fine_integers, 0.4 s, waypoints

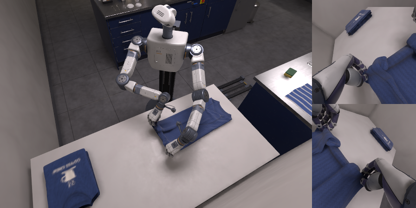R 559 33 86, 0 0 -100, 87 -50 0, 1, tips 16 43 122, 21 59 124, 5 59 124, -12 56 122, -28 58 109. L 738 182 81, -1 1 -100, -61 79 1, 0, tips 16 -42 122, 21 -57 125, 4 -57 125, -13 -53 122, -28 -55 109. Base. Camera 1158 184 1183, -57 -14 -81, -24 97 0
55864,3327,8622,-27188,-15710,75,120,1634,4302,12161,2104,5924,12448,457,5919,12414,-1212,5629,12167,-2798,5818,10950,73760,18175,8059,10140,-29653,-167,0,1586,-4187,12250,2133,-5663,12482,407,-5651,12477,-1278,-5295,12203,-2752,-5500,10949,0,0,0

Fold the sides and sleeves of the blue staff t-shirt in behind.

55814,3302,8628,-27242,-15584,82,0,1624,5000,11873,2069,5307,12248,467,5734,12332,-1214,5688,12166,-2797,5813,10951,73807,18230,8235,10295,-29669,-21,0,1685,-5181,11903,2100,-5072,12241,419,-5432,12373,-1279,-5288,12204,-2775,-5381,10948,2,1,6
